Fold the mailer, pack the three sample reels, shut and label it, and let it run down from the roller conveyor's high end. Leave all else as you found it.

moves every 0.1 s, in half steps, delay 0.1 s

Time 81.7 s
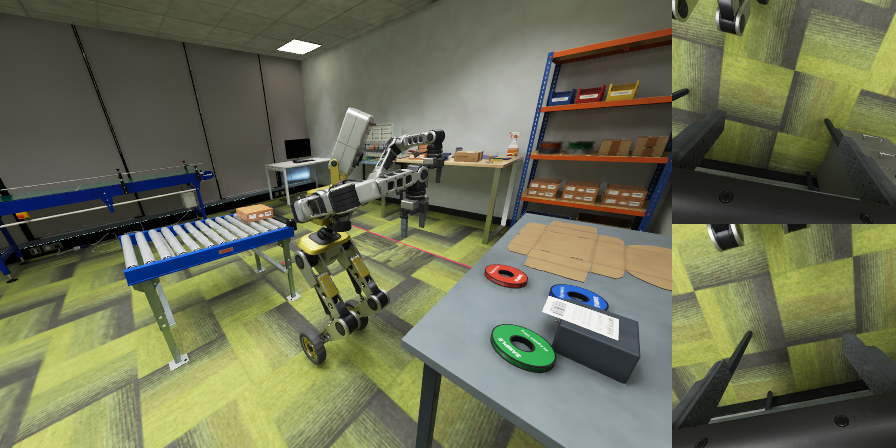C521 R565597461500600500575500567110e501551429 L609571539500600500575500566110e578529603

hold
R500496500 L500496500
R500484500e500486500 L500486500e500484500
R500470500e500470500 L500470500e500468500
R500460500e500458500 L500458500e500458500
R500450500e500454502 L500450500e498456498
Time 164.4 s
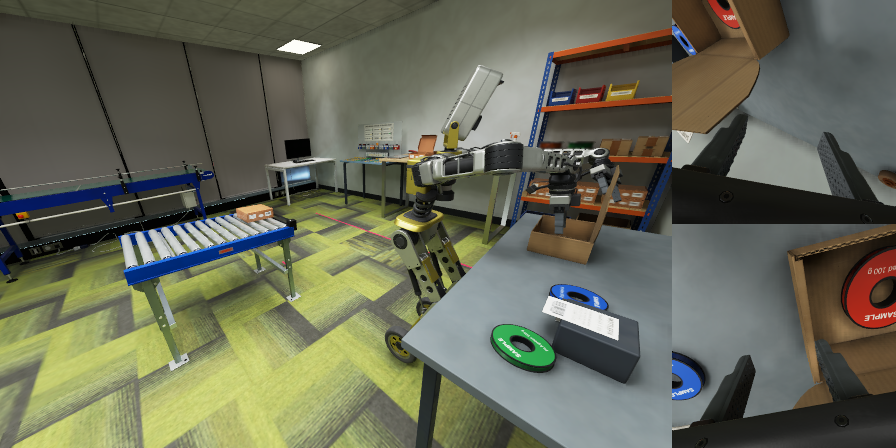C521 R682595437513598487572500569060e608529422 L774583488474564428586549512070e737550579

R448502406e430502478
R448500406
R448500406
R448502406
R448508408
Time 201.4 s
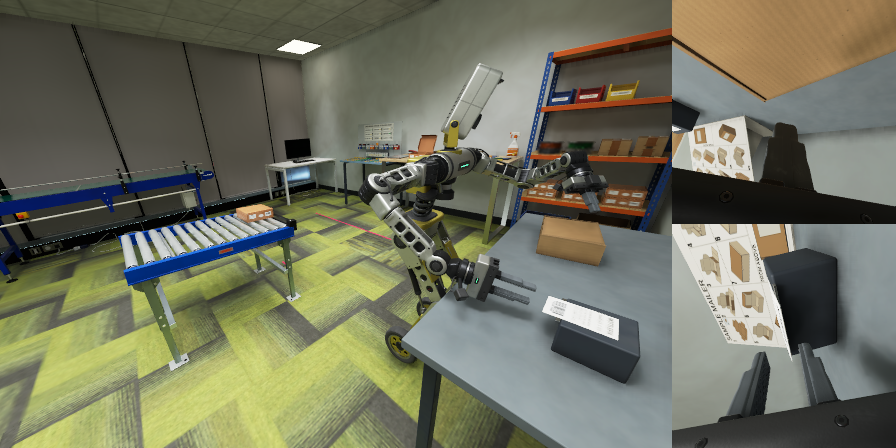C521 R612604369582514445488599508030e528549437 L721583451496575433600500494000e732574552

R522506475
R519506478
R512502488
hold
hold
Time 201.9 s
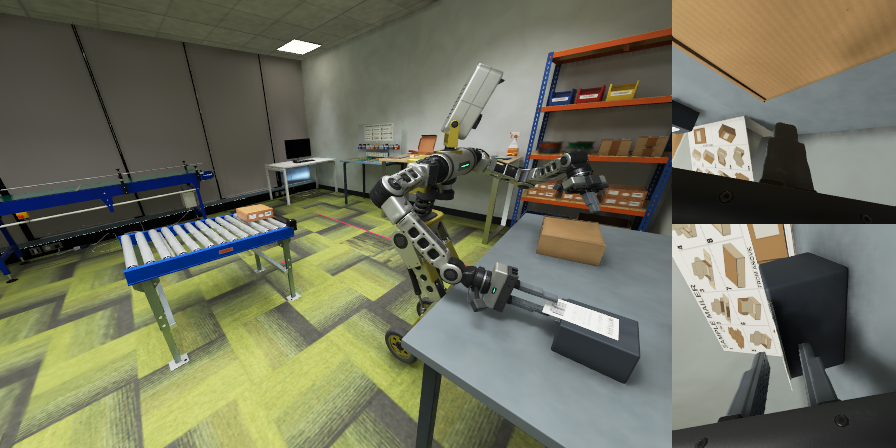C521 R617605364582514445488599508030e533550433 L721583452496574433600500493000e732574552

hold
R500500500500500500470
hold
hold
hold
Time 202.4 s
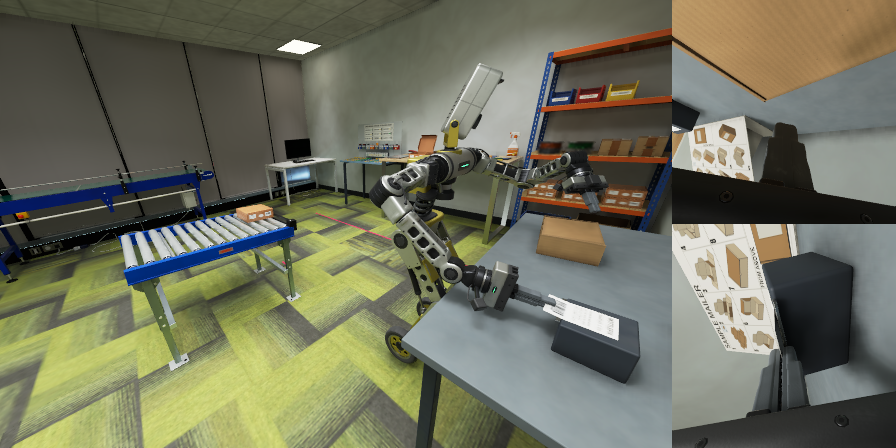C521 R617604364582513445489599508000e533550433 L721583452496574433600500493000e732574552

hold
hold
R490496511
R477484523
R457464545
R456452556
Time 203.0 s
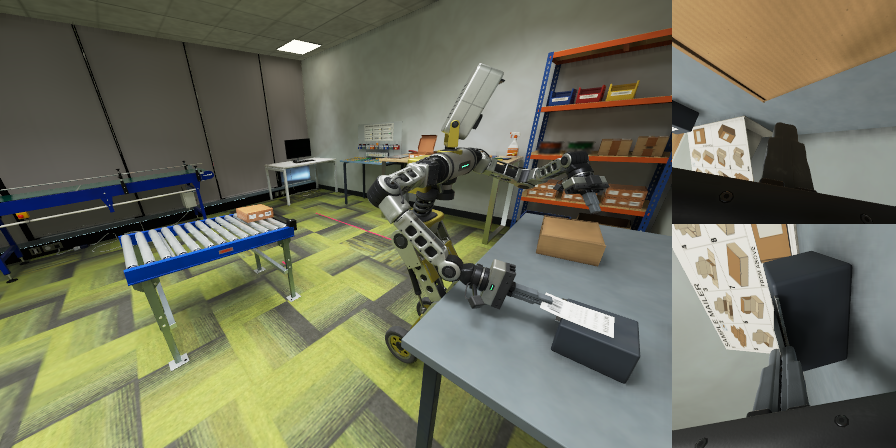C521 R613602367582514445488599508000e526549440 L721583452496574433600500493000e732574552

R479454566500498500500
R510460572
R546472565
R573486557500496500500
R586492552
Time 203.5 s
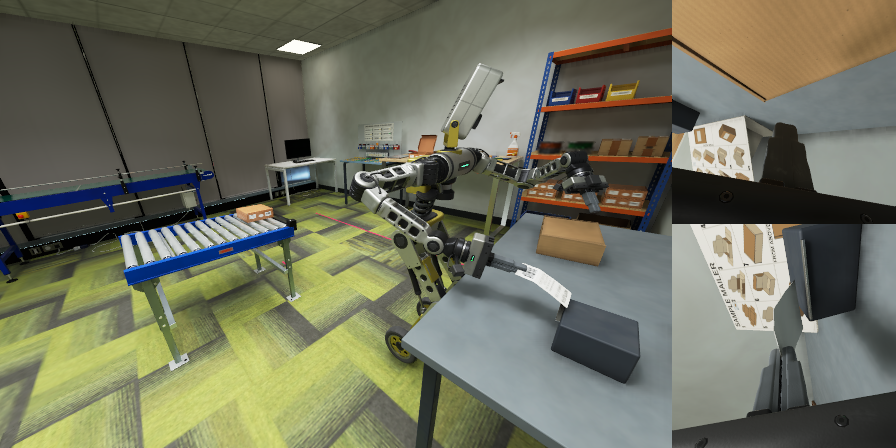C521 R615591385583514445488599508000e518550451 L721583452496574433600500493000e732574552

R588492553500496500500
R587494555
R589496557500498500500
R589494557500498500500
R589492557500496500500
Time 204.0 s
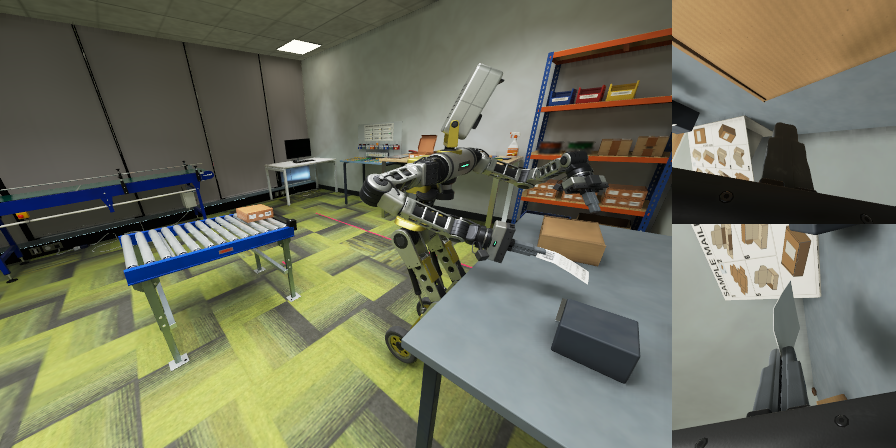C521 R639589400584514448489599508000e531549435 L721583452496574433600500494000e732574552

R589494557
R589494559500498500500
R584494566500498500500
R576498575500496502500e612506453
R574500579
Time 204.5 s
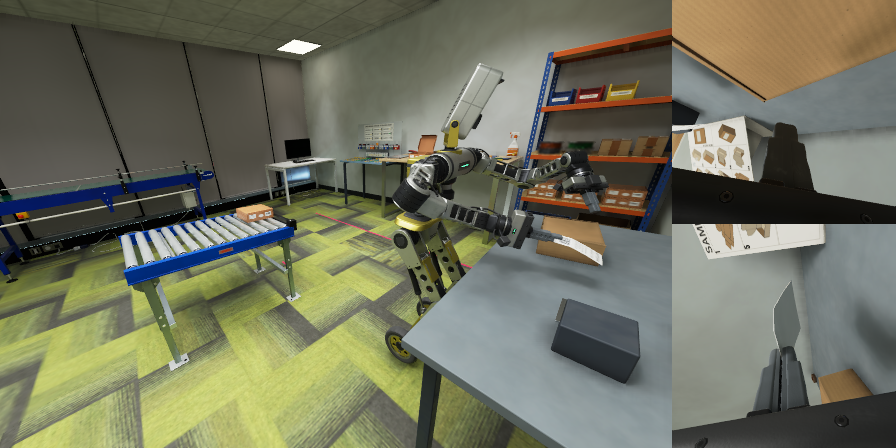C521 R663588417586514450488599508000e558551419 L721583452496575433600500494000e732574552

R572500579500498500500
R572500581500498498500
R570500580500496498500e625524499
R570502580500496500500e624520509
R572502581e621524519
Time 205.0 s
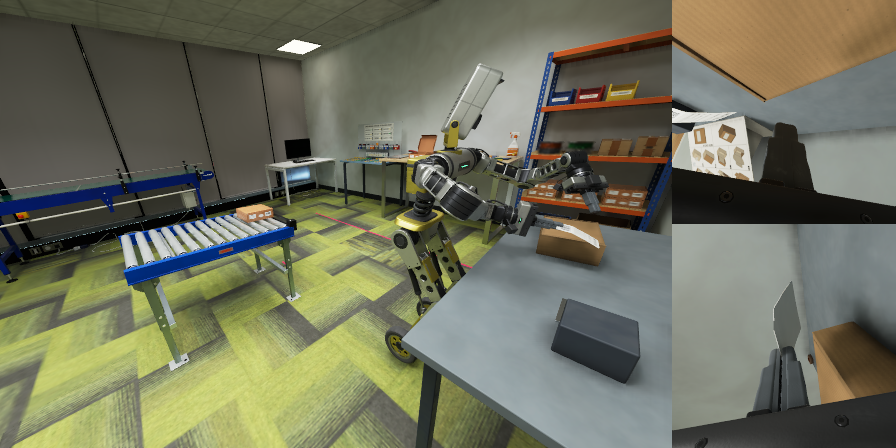C521 R682588439587514453488599507000e592557416 L721583451496574433600500494000e732574552

R572500581500498500500e613528530
R572500581500496500500e606522539
R569502582500496500500e600522548
R570502580500496500500e592522553
R549500557
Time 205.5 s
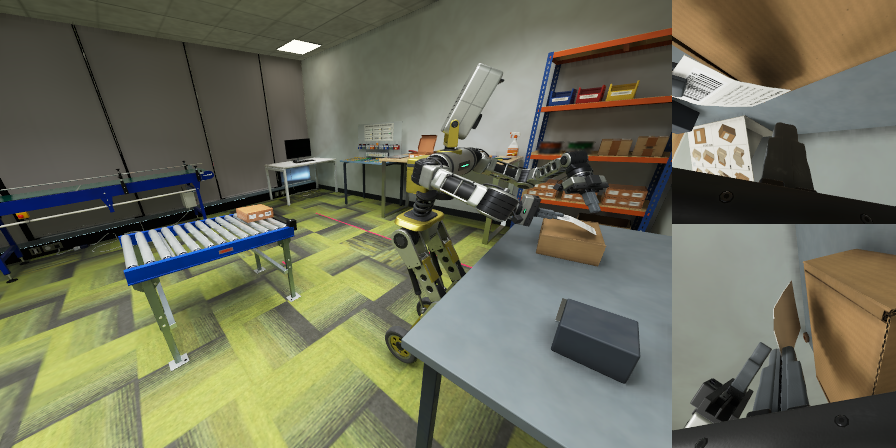C521 R702588462588514455488599507000e621563428 L721583452496575433600500494000e732574552

R519500523
hold
R498500500
hold
R502512498 L500510502500498500500
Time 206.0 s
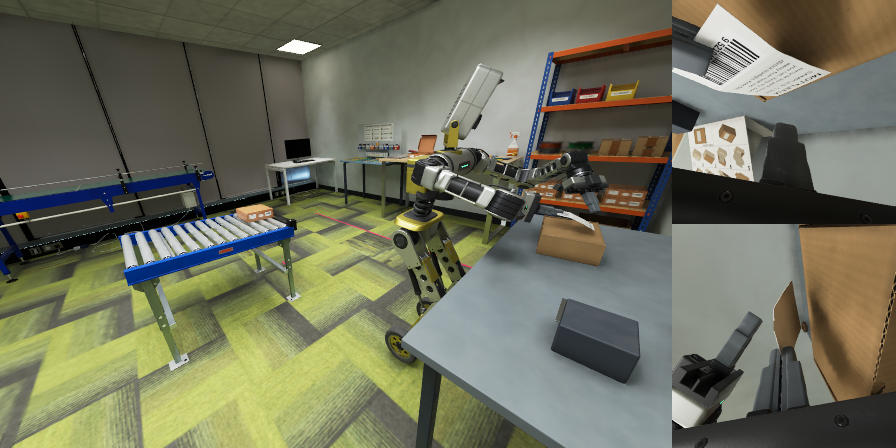C521 R706588467588514455487599507000e624564430 L721583452496574433600500493000e732574552

R505530495 L501526506500494500500
R505540497 L501542508500494500500
R500540500 L497550506
R495534503 L495554505
R495526503 L495554505
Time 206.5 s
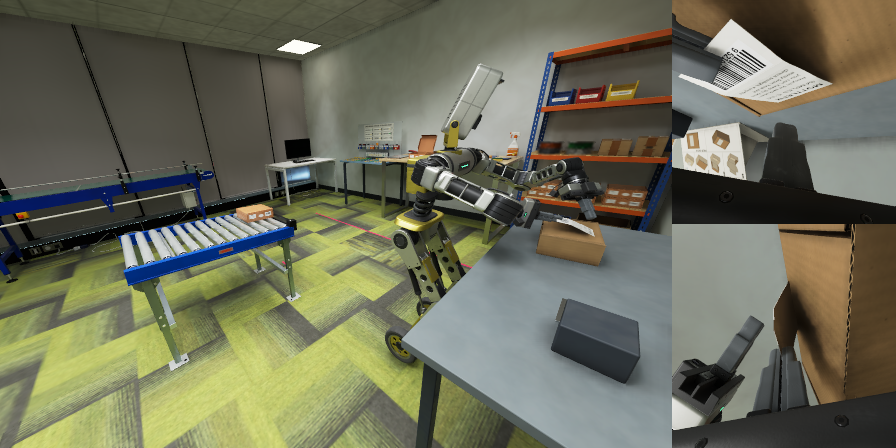C521 R707597466588514455488599506000e623570431 L720593453498574433600500497000e731579557

R498516502 L495544503
L498530502
L500520502
L500516502
L500510500
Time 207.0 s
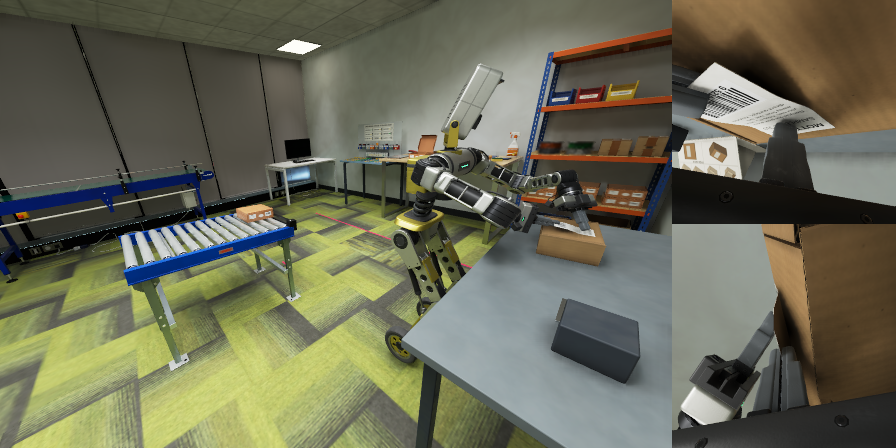C521 R706600467588514456488599506000e623571432 L720602454498574433600500497000e729582559

hold
hold
R500498500500500500514e504492501
R498494502
R488494511500498500500
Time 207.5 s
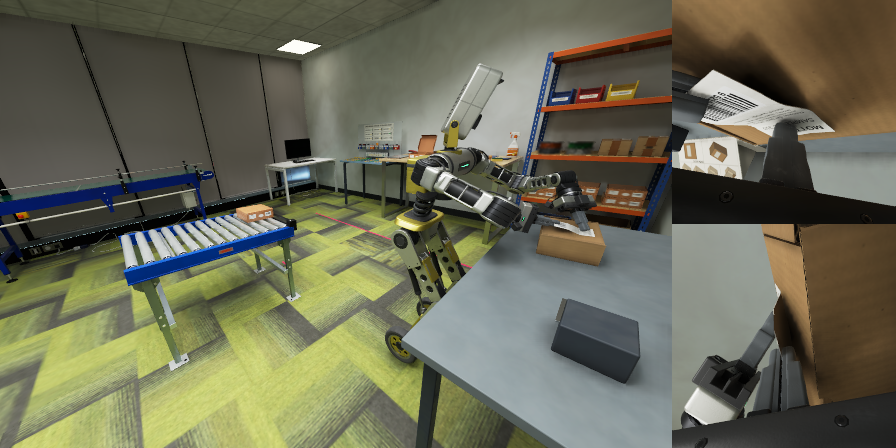C521 R706599467588514456488599507014e623570432 L720602454498574433600500497000e729582559

R477494519500496500500
R464492523500488500500
R455490518502482500500 L500506500
R454482482516486500500e440470455 L495494503
R459476448530492500500e415458446 L489480509
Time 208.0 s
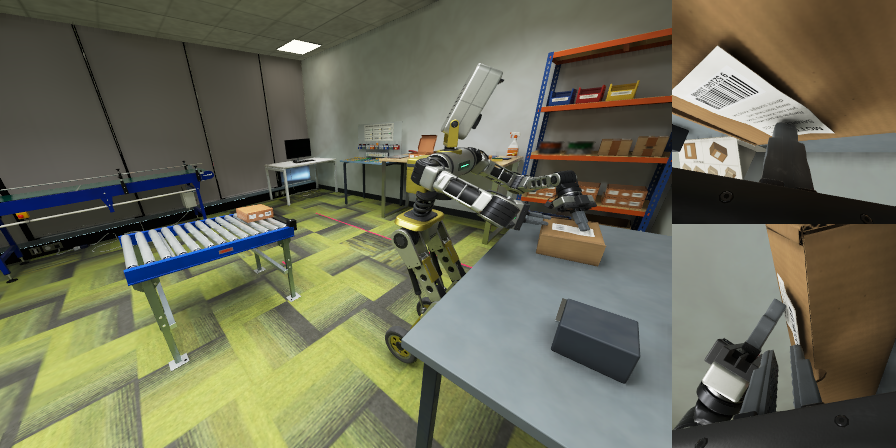C521 R697597471592515465487599508014e615567426 L720602454498574433600500497000e729582559

R470476437536502499500e416464454 L475470521
R480480441536510499500e435476473 L461476533
R491486448532518500500 L449498545
R498490455530522502500 L443516549
R502494460530524504500 L459530537
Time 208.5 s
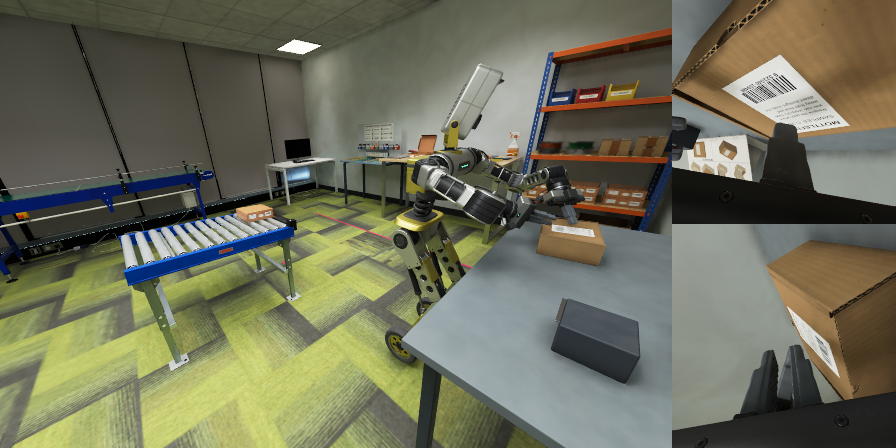C521 R691591455590526464489591540014e600561418 L710598462498574433600500497000e729583565

R504494460530526504500 L479532519
R504494460528526504500 L493520507
R503494462528526504500 L498504500
R503494464528526502500 L505492495
R503494464528526502500 L514480486
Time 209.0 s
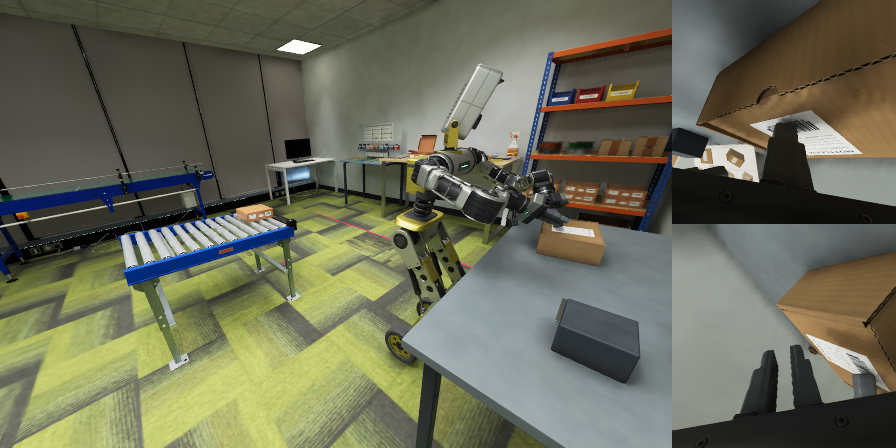C521 R692590445578541453499576565014e600561418 L706602466498574433600500497000e728584567

R503496464528524504500e502490498 L530480474
R503494464528524504500e502488498 L537494467
R503494464528526502500e506490501 L528510474
R503494466528526502500e506494501 L514522488
R503494466528524504500 L505518497
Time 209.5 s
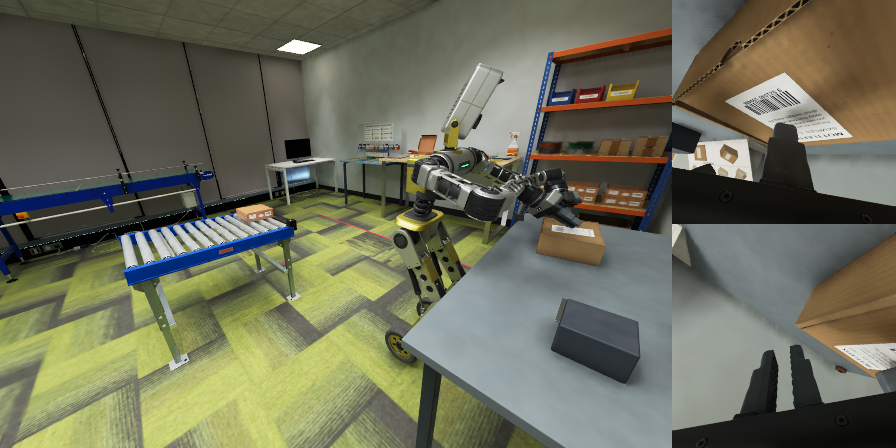C521 R693588435565556449515557581014e601558418 L712601460498575433600500497000e729583563

R502494470528522504500 L502510500
R501496480518514502500
hold
hold
hold
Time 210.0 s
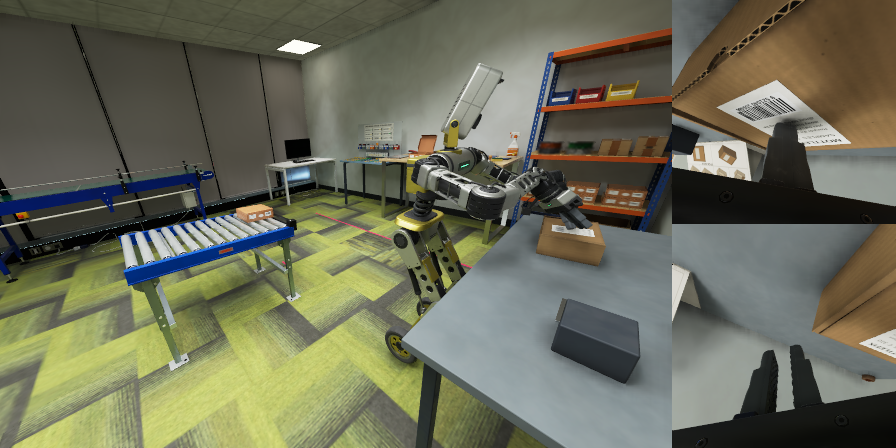C521 R693587430557566451525544587014e602558418 L713602460498574433600500496000e729583564

R511502506508508501540 L501482518496494514540
R522504513516516500540 L505460537492488529540
R528504518518518500540 L506456545489488535540
R526506516520518503540 L506472545489488533540
R526506516520516503531 L508484546489488533540
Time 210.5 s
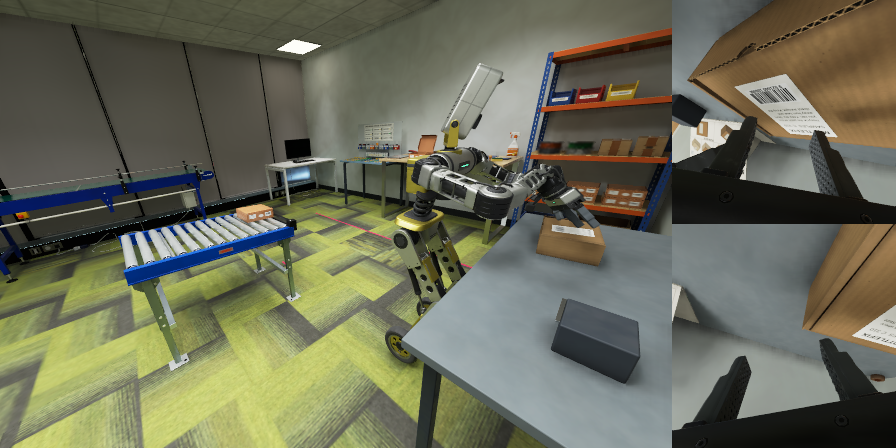C521 R699588433550573453535532588094e610559421 L714595468488567427597523505080e729581576

R526504518520516503500 L508488546489488533530
R526502518520518503500 L510488546489488533500
R526504516518518500500 L510488546487488533500
R526504516518516500500 L510490548487490533500
R526504518520516503500 L510490548489490533500
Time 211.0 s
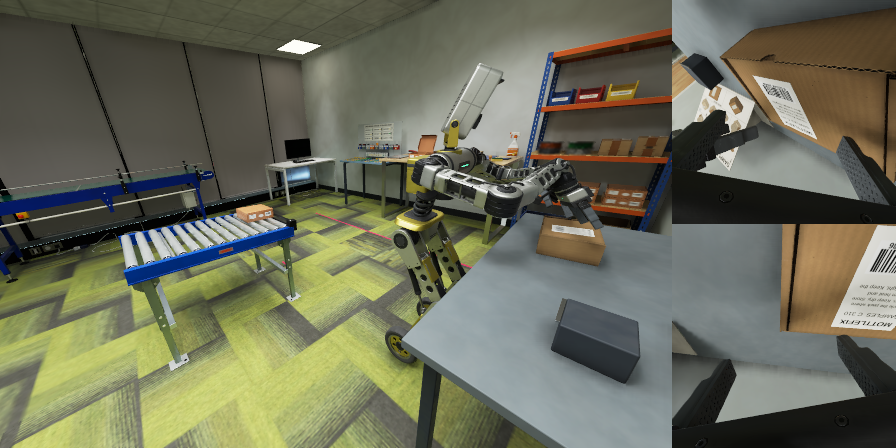C521 R706589438541582460549517586099e621560427 L716592481478553418584552511110e725574597

R526502518520518503500 L510488546489488533500
R524504517518516502500 L510488546489488533500
R522504513516514500500 L509492538490492527500
R521504511512510500500 L508494527493494521500e490454529
R521504509510508501500 L505494523495494520500e488468525
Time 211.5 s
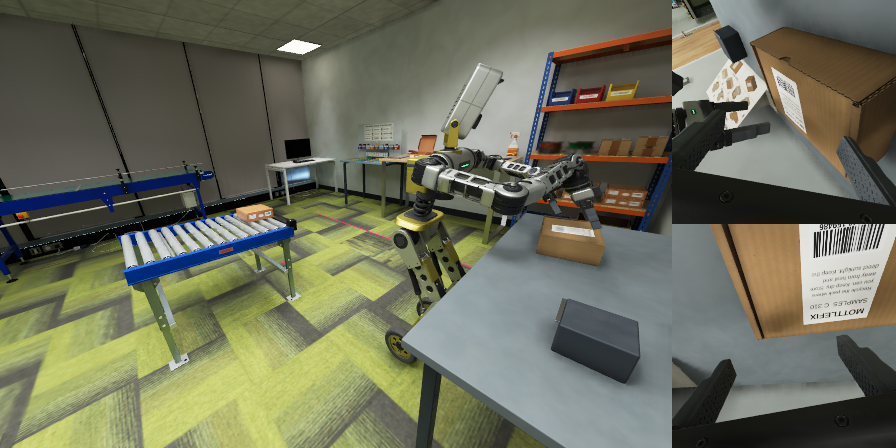C521 R712590442535588468560505580099e629560433 L719589492473539412566574512110e721559611

R527504508510508501500 L505496525493492519500
R546510506508508501500 L506500531490490525500
R564518505506506499500 L507504533490490531500
R571520500504504499500 L508510527489488533500
R567524495 L505518519489488533500
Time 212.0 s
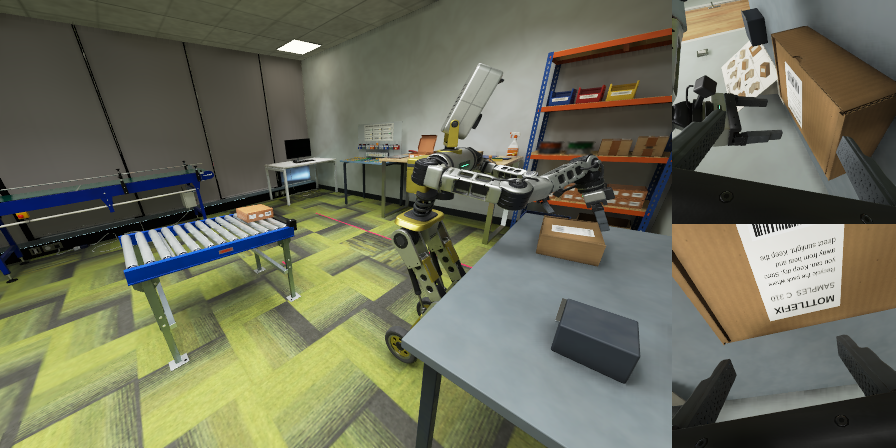C521 R726594443532591473565499576099e639558443 L721589500474524407545589511110e710570618

R557538496 L504522515489488535500
R543550498 L502524512489488535500
R520556501 L504526513489488533500e452558499
R501550504 L503526510489488533500e448558497
R489530509 L505524511489488533500e447554493
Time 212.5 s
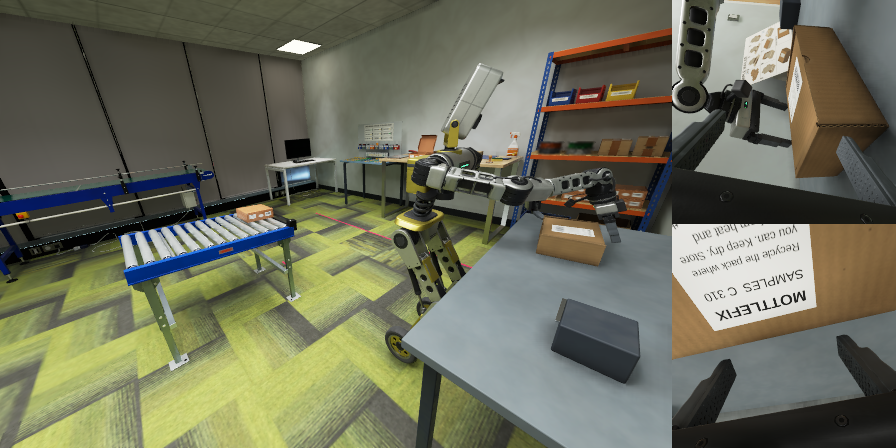C521 R735606443532591473566499576099e645561452 L722596503480507402513599504110e696585619

R484510510 L505522511490490527500e449548489
L501514506496494516500e469530492
R498502502 Le490510497
L500500500500500500500
hold
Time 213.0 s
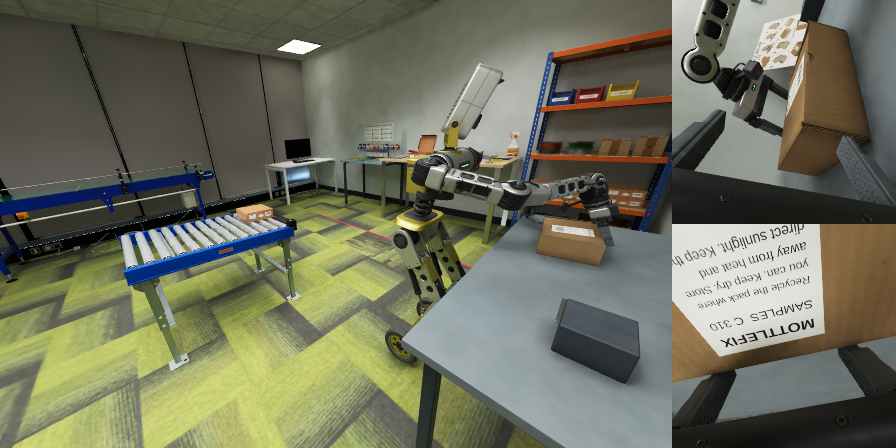C521 R733608444533591473566499576099e643563450 L722599505484500401500600500110e689592618

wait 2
B499500500
B497500500
B495500500
B494500500
B493500500
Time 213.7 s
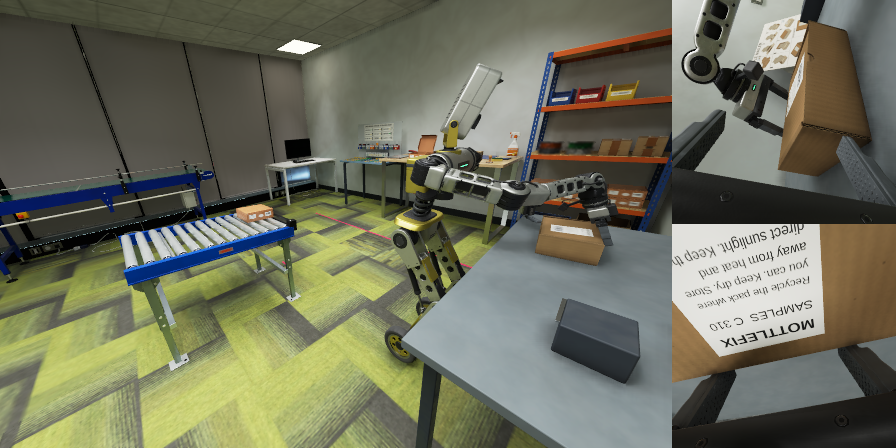C521 R732608446533591473565499576099e642563452 L721599506484500401500600500110e688592619

B492500500
B491500500
B490500500
B490500500
B490500500
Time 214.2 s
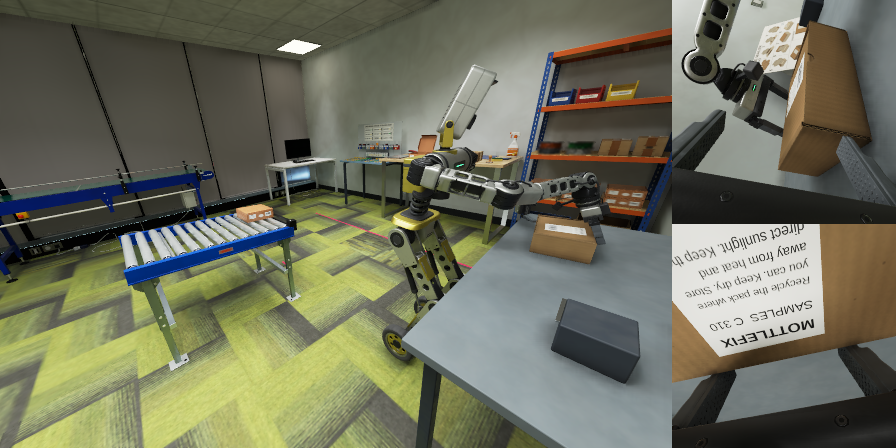C521 R728608449533591473565499576099e639563455 L718599510484500401500600500110e684592623

B490500500
B491500500
B492500500
B492500500
B493500500
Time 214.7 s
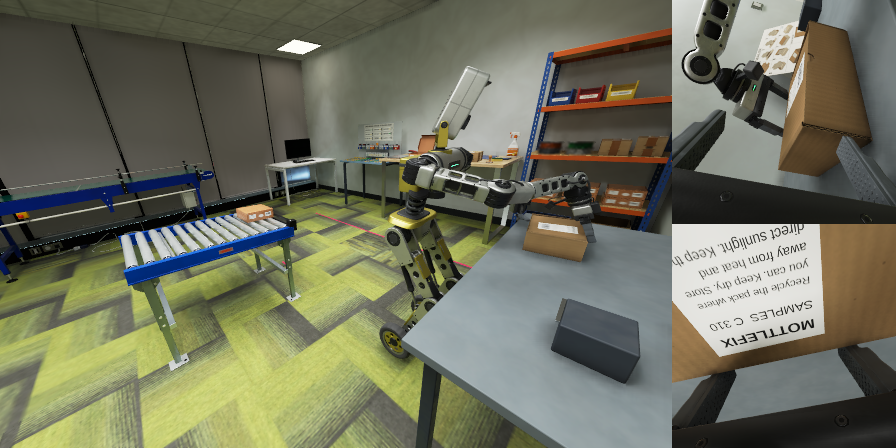C521 R725608453533591473565499576099e635563459 L715599513484500401500600500110e681592626

B495500500
B497500500
B498500500
hold
B498500500
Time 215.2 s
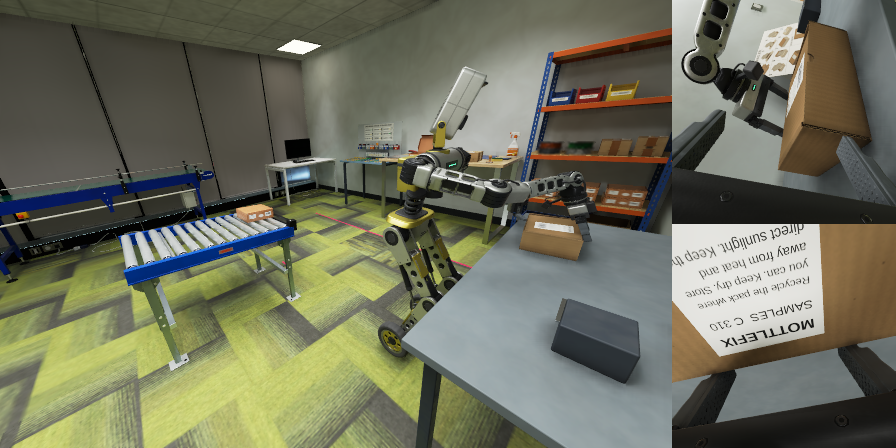C521 R724608454533591473566499576099e634563460 L713599515484500401500600500110e680592628

B497500500
B496500500
B494500500
B493500500
B492500500
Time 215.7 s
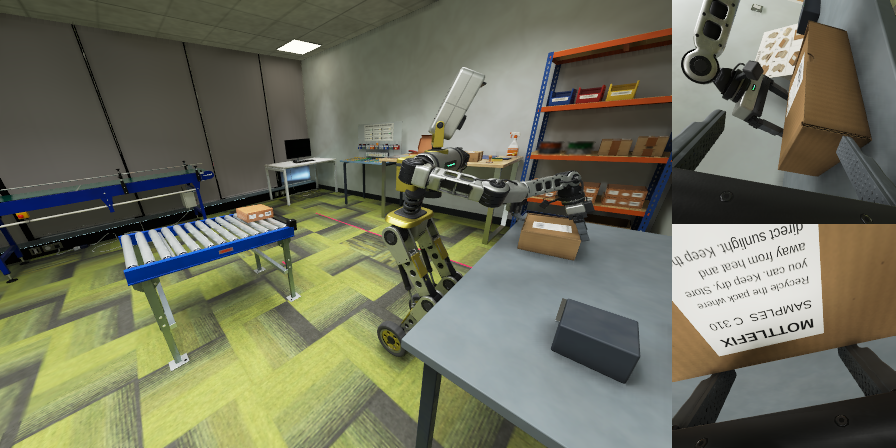C521 R722608456533591473565499576099e632563462 L712599516484500401500600500110e678592630

B491500500
B490500500
B490500500
B490500500
B490500500
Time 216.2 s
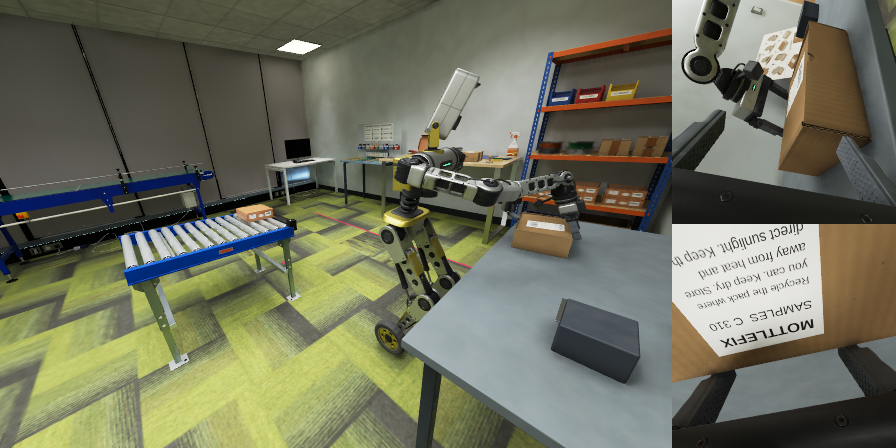C521 R719608460533591473565499576099e629563466 L708598520484500401500600500110e675592633

B490500500
B491500500
B493500500
B494500500
B495500500
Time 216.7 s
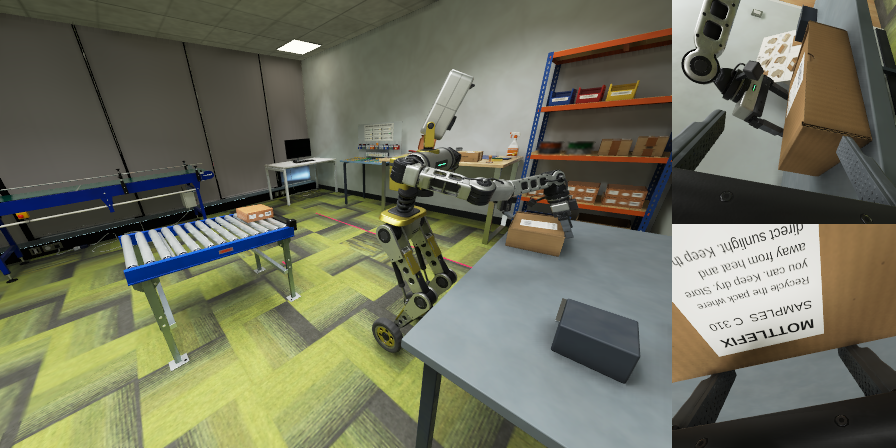C521 R715608463533591473565499576099e626563469 L705598524484500401500600500110e672592637

B496500500
hold
hold
B499500500
B497500500
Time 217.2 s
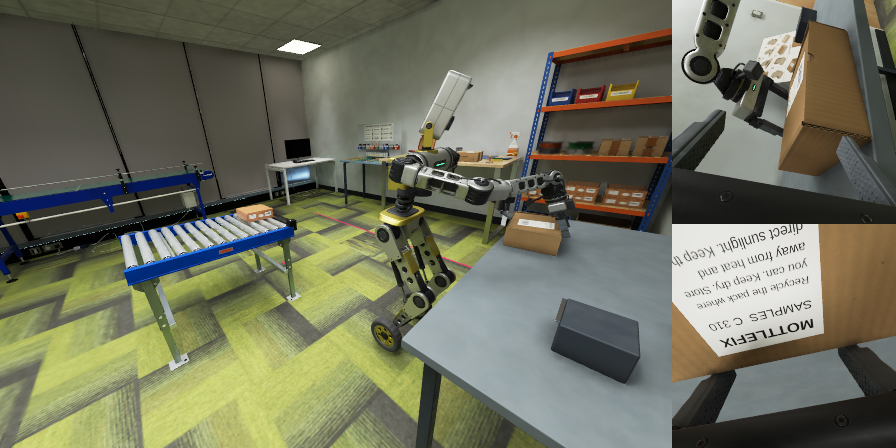C521 R714608464533591473565499576099e625563470 L704599525484500401500600500110e671592638

B495500500
B494500500
B492500500
B491500500
B491500500
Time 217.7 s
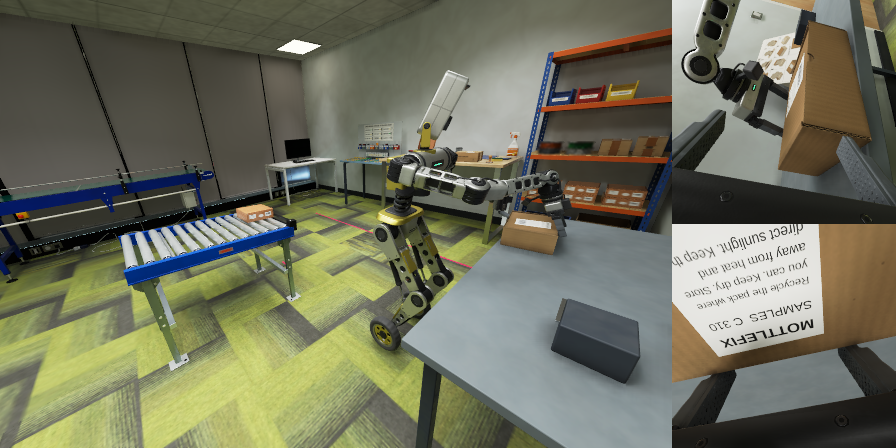C521 R712608467533591473566499576099e623563473 L702599528484500401500600500110e668592640

B491500500
B490500500
B490500500
B490500500
B491500500
